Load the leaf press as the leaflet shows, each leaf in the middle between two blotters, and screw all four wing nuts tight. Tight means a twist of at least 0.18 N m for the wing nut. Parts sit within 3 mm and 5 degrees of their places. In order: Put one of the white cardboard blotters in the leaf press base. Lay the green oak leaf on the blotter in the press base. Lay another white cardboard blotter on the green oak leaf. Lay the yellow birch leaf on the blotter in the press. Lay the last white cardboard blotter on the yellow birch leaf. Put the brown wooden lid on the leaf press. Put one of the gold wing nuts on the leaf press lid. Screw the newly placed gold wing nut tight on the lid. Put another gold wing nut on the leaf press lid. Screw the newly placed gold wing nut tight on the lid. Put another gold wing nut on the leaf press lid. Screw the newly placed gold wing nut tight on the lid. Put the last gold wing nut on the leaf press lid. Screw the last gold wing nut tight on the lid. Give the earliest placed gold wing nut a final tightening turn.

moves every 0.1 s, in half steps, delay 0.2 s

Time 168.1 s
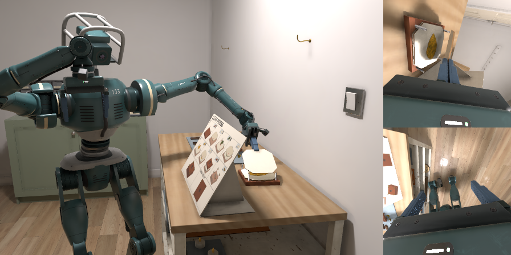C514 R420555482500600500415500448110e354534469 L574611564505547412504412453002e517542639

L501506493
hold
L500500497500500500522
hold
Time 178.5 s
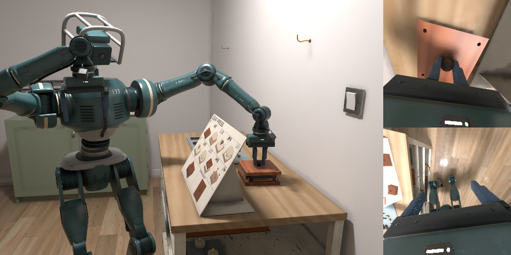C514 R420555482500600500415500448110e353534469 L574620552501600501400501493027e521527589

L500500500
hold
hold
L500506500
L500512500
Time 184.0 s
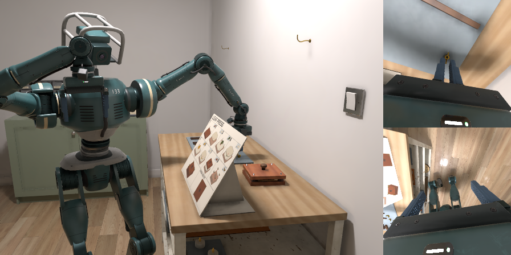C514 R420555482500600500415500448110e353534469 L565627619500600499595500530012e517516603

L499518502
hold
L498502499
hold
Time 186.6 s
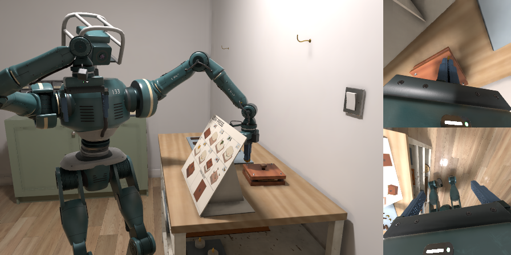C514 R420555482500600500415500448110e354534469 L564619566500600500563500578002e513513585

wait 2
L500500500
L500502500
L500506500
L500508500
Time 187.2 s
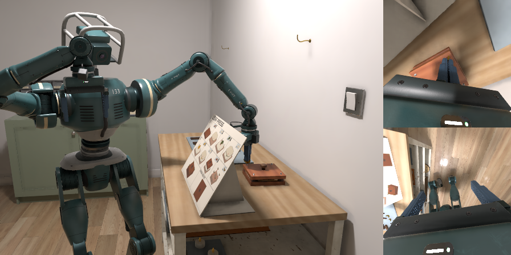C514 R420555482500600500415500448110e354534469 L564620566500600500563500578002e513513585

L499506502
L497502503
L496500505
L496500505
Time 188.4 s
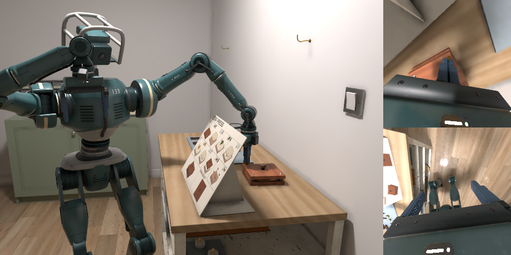C514 R420555482500600500415500448110e353534469 L564621567500600500563500578002e513514585

L499504502500622500500e522518575
L500506500500624500500
L500506500502624501500
L502506501502624501500
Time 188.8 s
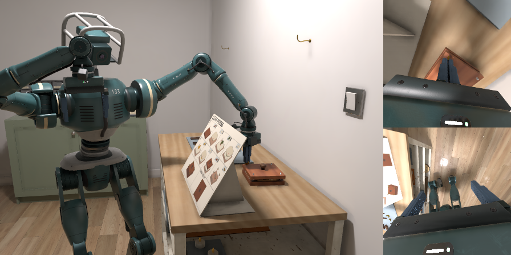C514 R420555482500600500415500448110e354534469 L564621567500600500597500523002e517517598

L502506501500624500500
L502506501500624500500
L502506501500624500500
L500506500500624500500
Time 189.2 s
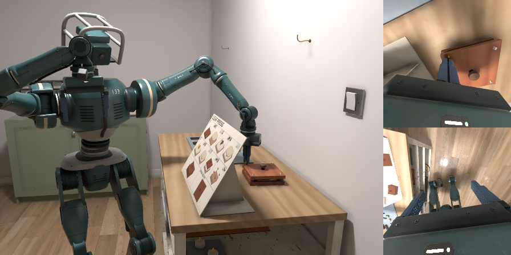C514 R419555482500600500415500448110e353534469 L564622566500600500580500439002e519521606

L500506500500624500500
L501506498500624500500
L502506501500626500500
L502506501500626500500
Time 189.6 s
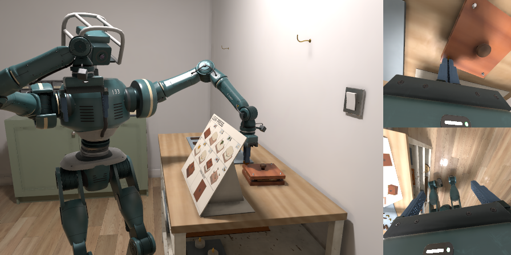C514 R420555482500600500415500448110e354534469 L564622566500600501504501400002e521526613

L500506500500624500500
L500506500502624501500
L501506498502624501500
L500506500500624503500
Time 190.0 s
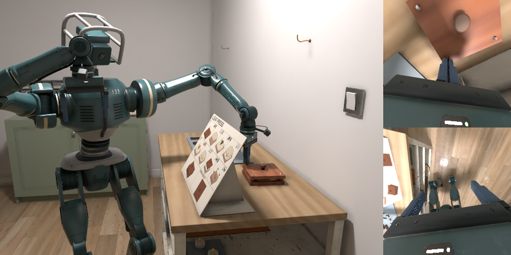C514 R420555482500600500415500448110e354534469 L564622566501600501425501434002e522531618

L500506500500624503500
L500506500500624500500
L500504500500624500500
L500504497502626501500
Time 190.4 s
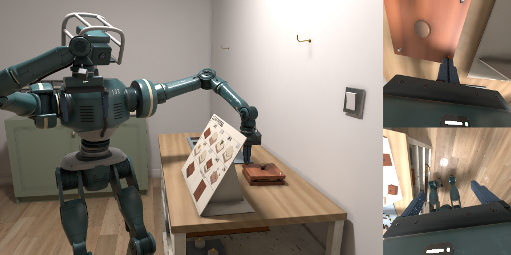C514 R420555482500600500415500448110e354534469 L564622567501600500401501516002e523535621

L500504497502626501500
L500504497500624500500
L498504499500624500500
L498504499500608500540
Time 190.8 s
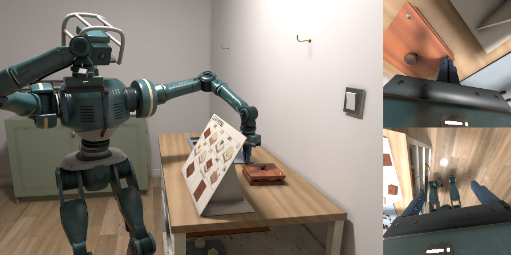C514 R420555482500600500415500448110e354534469 L564622567501600500450500587002e523538622

L498502499500526500500
L499500502500436500500
L500494503500386500500
L500494503500376500500
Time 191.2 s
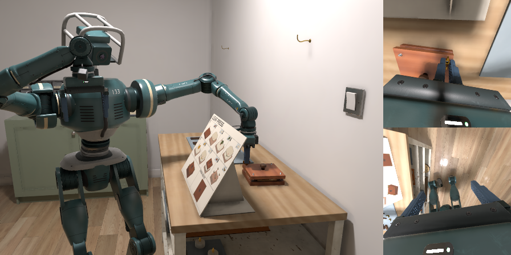C514 R420555482500600500415500448110e354534469 L564622567501600500491500600019e523538623

L500498500500376500500
L500500500500376500500
L500500500500374500500e498490496
L500500500498374499500
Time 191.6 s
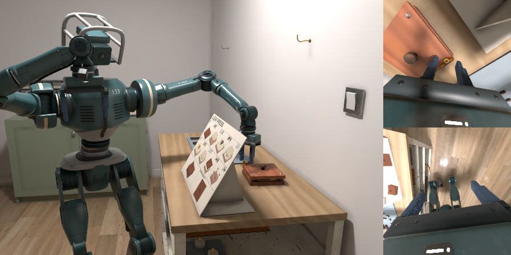C514 R420555482500600500415500448110e354534469 L563621567500600500418500557042e523535621

L499500502500376500500
L500500500500376500500
L500498500500376500500
L500498500500374500500
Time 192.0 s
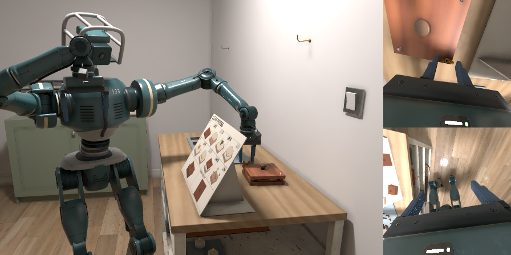C514 R420555482500600500415500448110e354534469 L563621567500600501404500472042e522532619

L500500500500374500500
L500500500501376498500
L500500500501376498500
L500500500500376500500
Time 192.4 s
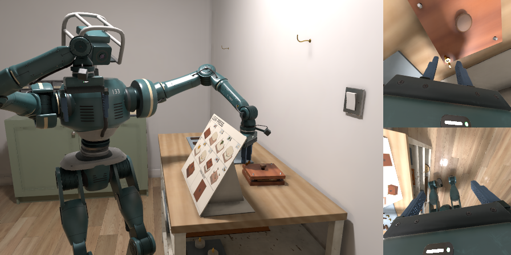C514 R420555482500600500415500448110e354534469 L564621567500600500463500407042e521527615

L500502500500376500500
L500500500500376500500
L500498500500376500500
L499500502500376500500
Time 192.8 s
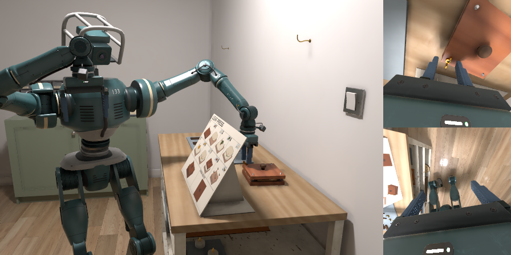C514 R420555482500600500415500448110e353534469 L564621567500600501548501412042e520521608

L500500500500376500500
L500500500500376500500
L500500500500376500500
L500502500500376500500
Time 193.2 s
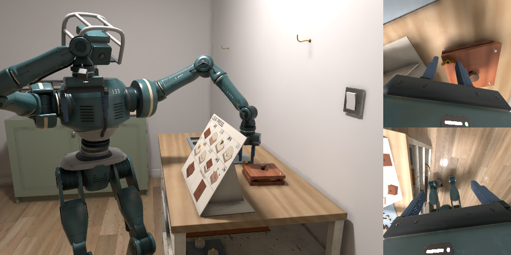C514 R420555482500600500415500448110e354534469 L564621567500600500598500482042e517517600

L500500500500376500500
L500500500500384500460
L500500500500426500460
L500500500500470500462
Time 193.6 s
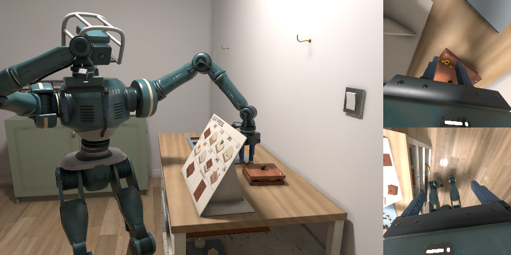C514 R420555482500600500415500448110e354534469 L564621567500600500576500565042e514514590

hold
hold
hold
hold
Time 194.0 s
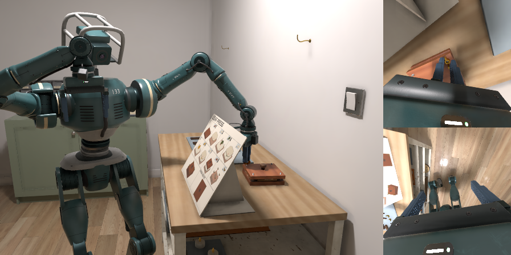C514 R420555482500600500415500448110e354534469 L564621567500600500558500581006e514514588

hold
hold
hold
L498502499500550500500
L498504499500600500500
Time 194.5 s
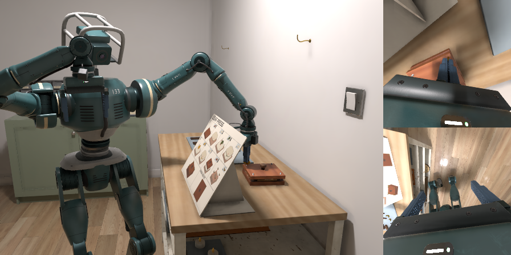C514 R420555482500600500415500448110e354534469 L564621568500600500559500581002e514514588

L500506500500624500500
L500508500500624500500
L498508499502624501500e518524553
L497508500500626503500e516526554
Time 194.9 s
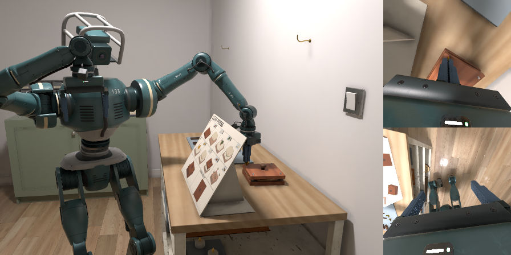C514 R420555482500600500415500448110e353534469 L564621567501600500599499516002e516516596

L497508500500626503500e515528547
L497508500500626503500
L497508500499626502500
L496508502499626502500
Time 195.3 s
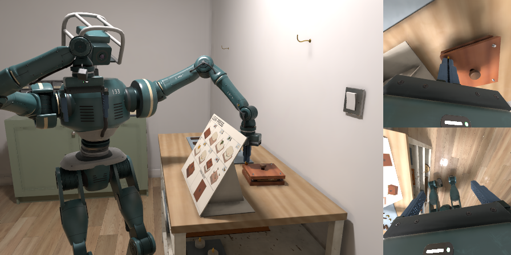C514 R420555482500600500415500448110e353534469 L564621567500600501575500434002e519520606

L496508502502626501500
L495508503502626501500
L496510505502626501500
L496510505502626501500
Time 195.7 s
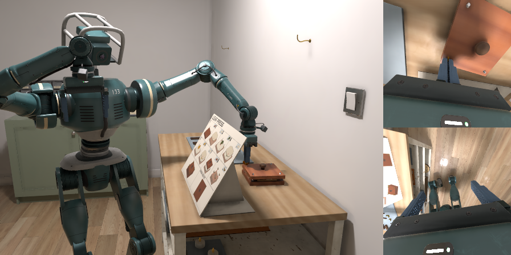C514 R420555482500600500415500448110e354534469 L564621566501600500495500400002e521526613

L496510505502626501500
L498510506503626503500
L496510507503624503500
L498510509502624501500
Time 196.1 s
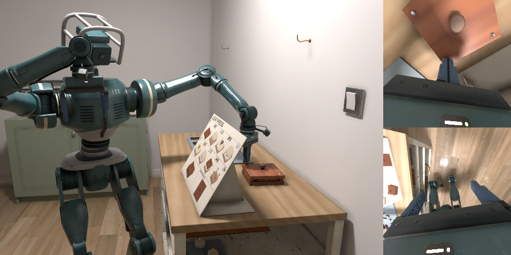C514 R420555482500600500415500448110e354534469 L564621566501600500419501441002e522531618

L499510507502626501500
L499510507503626500500
L500510506503626500500
L502510507503626500500
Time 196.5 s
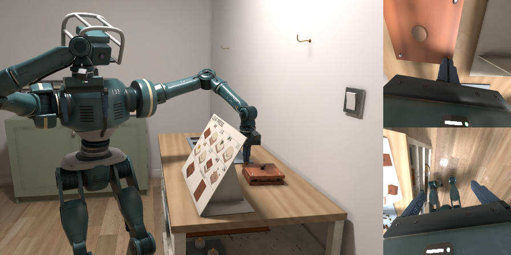C514 R419555482500600500415500448110e354534469 L563621566501600499403501526002e522535622

L503510505503626500500
L503510505503626500500
L503508505501626498500
L505506504501610498540
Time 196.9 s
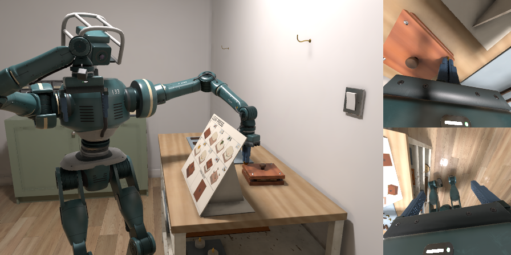C514 R419555482500600500415500448110e354534469 L563621567500600499460501591002e523538623

L506504502501526498500
L503502500501436498500
L500498500500386500500e500490494
L500498500500376500500
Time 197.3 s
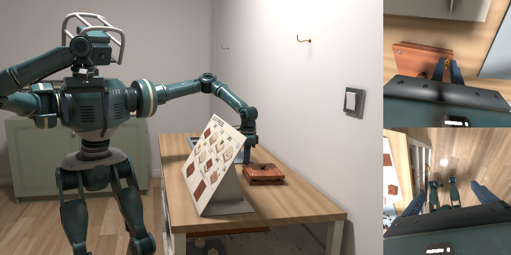C514 R420555482500600500415500448110e354534469 L564622567501600500481500598025e523538623

L501500498500374500500
L501500498500374500500e499488492
L500500500500376500500
L500500500500376500500
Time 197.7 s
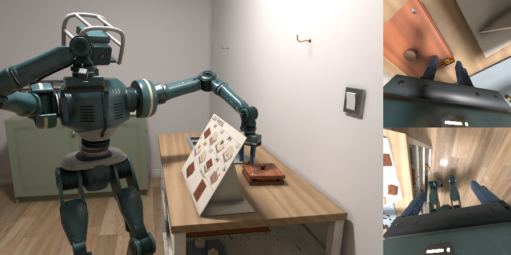C514 R420555482500600500415500448110e354534469 L564622567500600500412500547042e523536621

L500500500500376500500
L500500500500376500500
L500500500501376498500
L498500499501374498500
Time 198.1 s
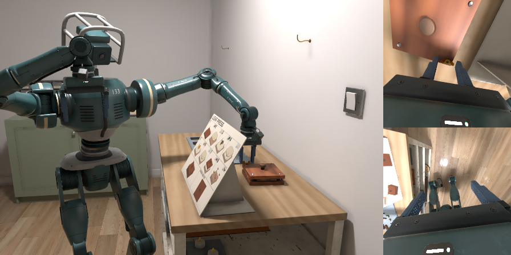C514 R420555482500600500415500448110e354534469 L564622567500600500408500461042e522532619

L498500499500374500500
L500500500498376499500e496482483
L502500501500376500500
L500500500500376500500
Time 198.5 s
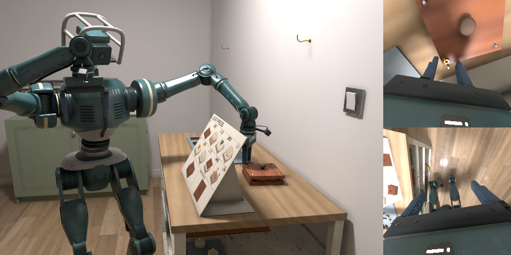C514 R420555482500600500415500448110e353534469 L564622566500600501472501404042e521527615

L500500500500376500500
L499500502500376500500
L500500500500376500500
L500500500500376500500
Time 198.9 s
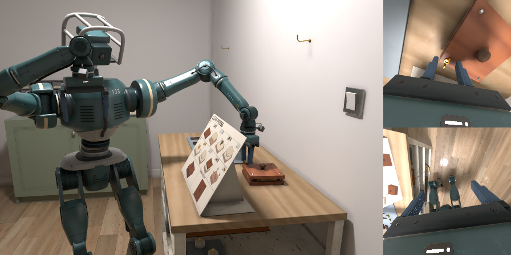C514 R420555482500600500415500448110e354534469 L564622567500600500557500418042e520522609

L500500500500376500500
L500500500500376500500
L500500500500376500500
L500500500500376500500
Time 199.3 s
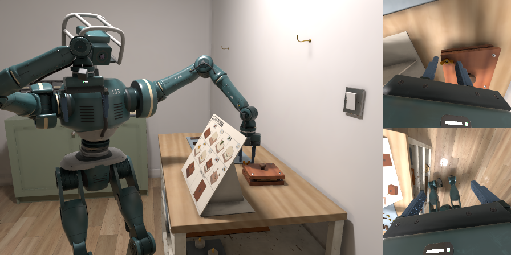C514 R420555482500600500415500448110e354534469 L564622567500600500600500493042e518518600

L500498500500376500500
L500498500500384500460
L500500500500424500460
L500500500500470500460
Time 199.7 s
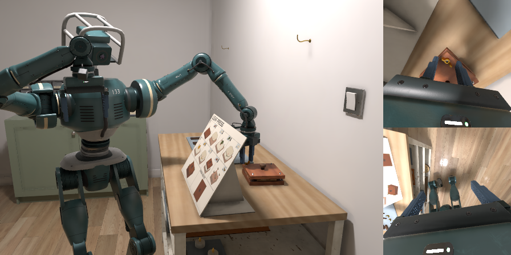C514 R420555482500600500415500448110e354534469 L564622567500600500569500572042e515515590

L500500500500496500467
hold
hold
hold
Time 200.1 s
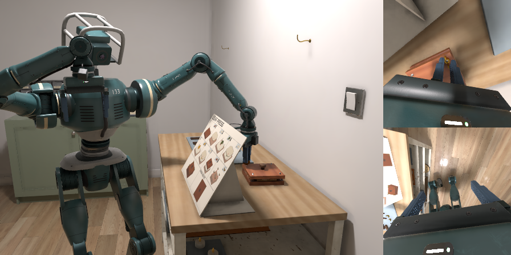C514 R420555482500600500415500448110e354534469 L564622567500600500559500581006e514514588

hold
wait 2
L500502500500550500500e510506525
L500504500500598500500
L500506500500622500500
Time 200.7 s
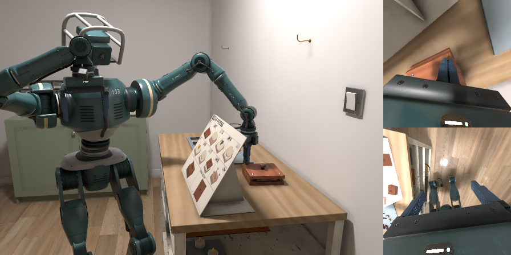C514 R420555482500600500415500448110e354534469 L564622567500600500561500579002e515515590

L500508500500624500500
L502510501502626501500
L502510501502626501500
L502510501500624500500
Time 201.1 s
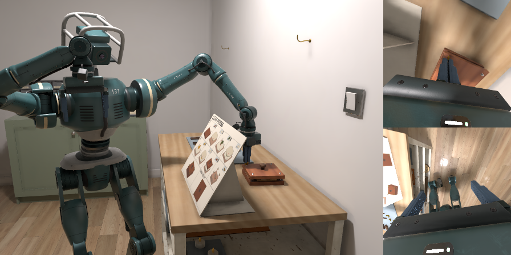C514 R419555482500600500415500448110e353534469 L564622567500600500600500505002e518517600

L502510501500624500500
L503510500500626500500
L503510500500626500500
L503508500500626500500
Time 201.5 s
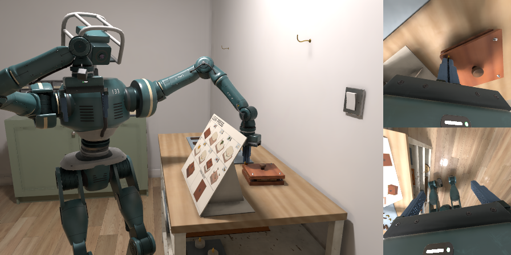C514 R419555482500600500415501448110e353534469 L564622567500600501566500425002e520522608

L503508500500624500500
L503508500500624500500
L501508498499626502500
L501508498499626502500
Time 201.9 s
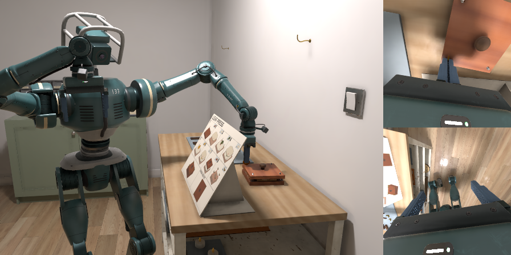C514 R419555482500600500415500448110e353534469 L564622567500600501484501401002e521527614

L501508498499626502500
L501508498500626500500
L501508498500624500500
L501510498502624501500
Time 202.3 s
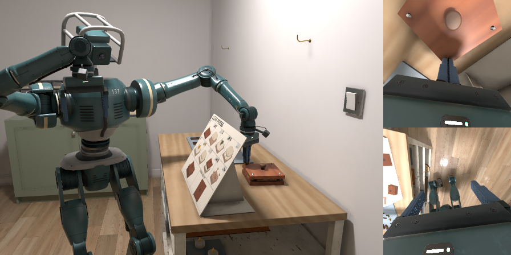C514 R419555482500600500415500448110e354534469 L564622567501600500413501451002e522532619

L500510500502626501500
L500510500500626500500
L500508500500626500500
L500508500502626501500
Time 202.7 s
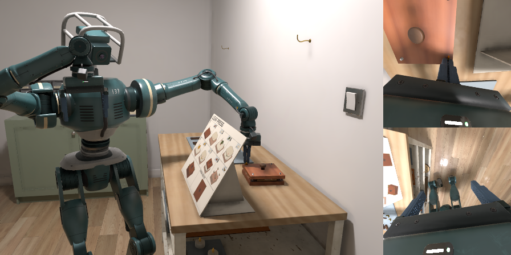C514 R419555482500600500415500448110e353534469 L564622567501600500407501537002e523536622

L500508500502626501500
L500506500502624501500
L500504500500608500540e502516507
L500502500500526500500
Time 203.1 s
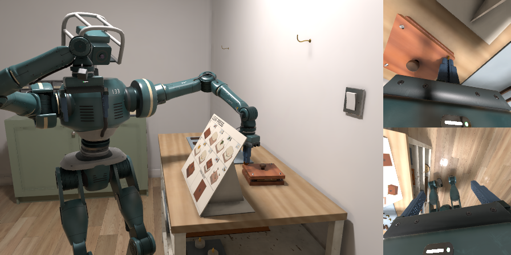C514 R419555482500600500415500448110e353534469 L564622567501600500471500596002e523538623

L499502502500436500500
L497498500500386500500
L497498500500376500500
L500500500500376500500e500492494
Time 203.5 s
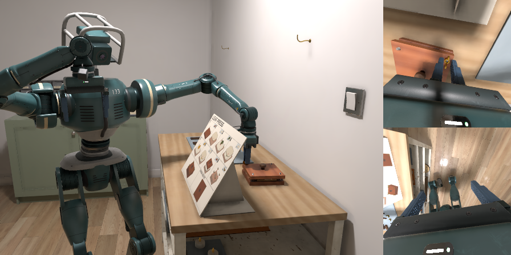C514 R420555482500600500415500448110e354534469 L564622567501600500471500596027e523538623

L500502500500376500500
L500502500500374500500
L500498500498374499500
L500498500498376499500
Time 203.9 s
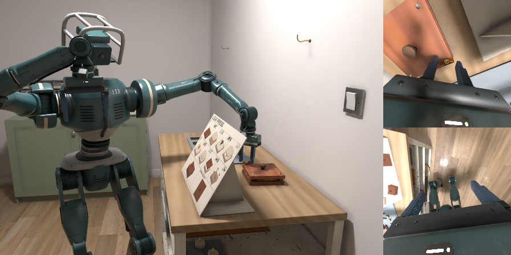C514 R420555482500600500415500448110e354534469 L563622567501600501407500538042e523536621

L499500502500376500500
L499500502500376500500
L500500500500376500500
L500500500500376500500
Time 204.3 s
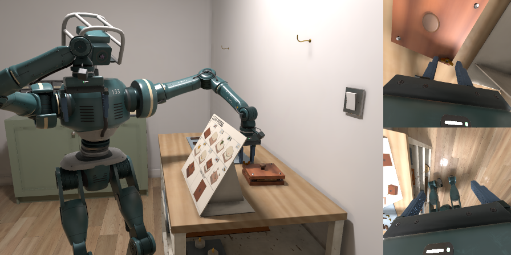C514 R420555482500600500415500448110e354534469 L563622567500600501412501452042e522532619

L500500500500374500500
L500500500500374500500
L500498500500376500500
L500500500500376500500e495478475
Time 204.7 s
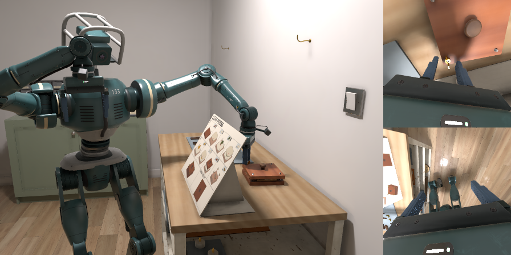C514 R420555482500600500415500448110e354534469 L564622567500600501483500401042e521527614

L498500499500376500500
L498502499500376500500
L500500500501376498500
L500500500500376500500
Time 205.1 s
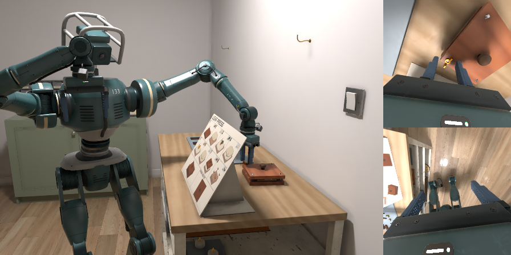C514 R420555482500600500415500448110e354534469 L564622567499600500566500425042e520522608

L500500500500376500500
L500500500500376500500
L500500500500376500500
L500500500500376500500
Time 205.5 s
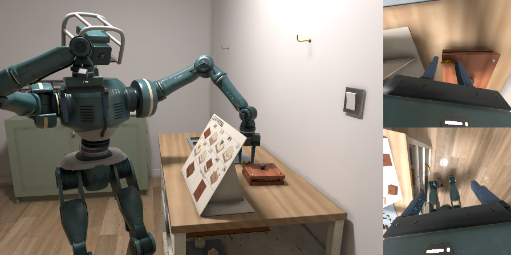C514 R420555482500600500415500448110e354534469 L564622567500600500600500504042e518517599

L503500500500384500460e489492461
L502500501500424500460
L500500500500470500460
hold
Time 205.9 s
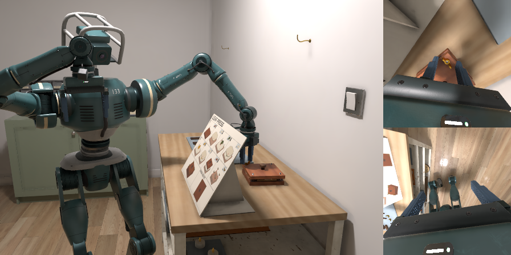C514 R420555482500600500415500448110e354534469 L564622567500600500564500577037e515515591

hold
hold
L500500500
hold
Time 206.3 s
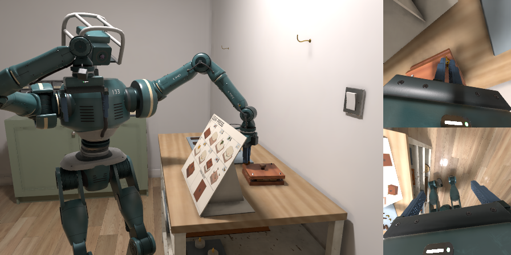C514 R420555482500600500415500448110e354534469 L564622567500600500559500580003e515515591

hold
hold
L500502500500550500500
L500504500500600500500
L500506500500622500500
